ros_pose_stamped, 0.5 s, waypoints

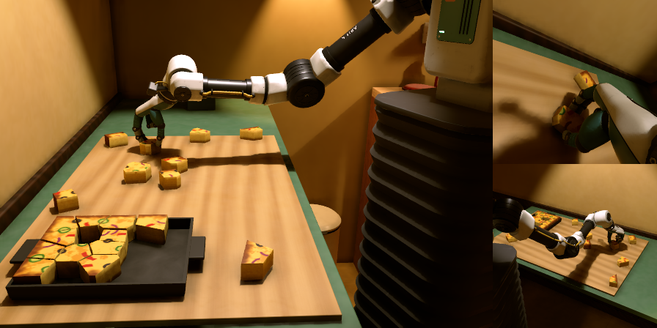R 531 -573 49, 0 0 -100, 64 -77 0, 35, tips 15 21 124, 24 70 125, 7 71 125, -10 40 63, -21 39 57. Base. Camera 777 632 439, -38 -85 -36, -91 40 1
pose: {position: {x: 0.5307, y: -0.5732, z: 0.0487}, orientation: {x: 0.941, y: 0.339, z: -0.002, w: 0.001}}
gripper: {position: 0.0349}
thumb: {thumb_x: 0.0151, thumb_y: 0.0207, thumb_z: 0.1242}
index: {index_x: 0.0238, index_y: 0.0705, index_z: 0.1248}
middle: {middle_x: 0.0066, middle_y: 0.0707, middle_z: 0.1251}
ring: {ring_x: -0.0097, ring_y: 0.0404, ring_z: 0.0627}
little: {little_x: -0.0209, little_y: 0.0391, little_z: 0.0568}
base: {forward: 0.0000, left: 0.0000, turn_left: 0.000}

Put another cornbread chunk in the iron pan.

pose: {position: {x: 0.5316, y: -0.5275, z: 0.0949}, orientation: {x: 0.940, y: 0.340, z: 0.001, w: -0.001}}
gripper: {position: 0.0205}
thumb: {thumb_x: 0.0152, thumb_y: 0.0291, thumb_z: 0.1224}
index: {index_x: 0.0235, index_y: 0.0660, index_z: 0.1242}
middle: {middle_x: 0.0065, middle_y: 0.0660, middle_z: 0.1235}
ring: {ring_x: -0.0097, ring_y: 0.0409, ring_z: 0.0574}
little: {little_x: -0.0209, little_y: 0.0399, little_z: 0.0531}
base: {forward: -0.0002, left: -0.0001, turn_left: 0.000}
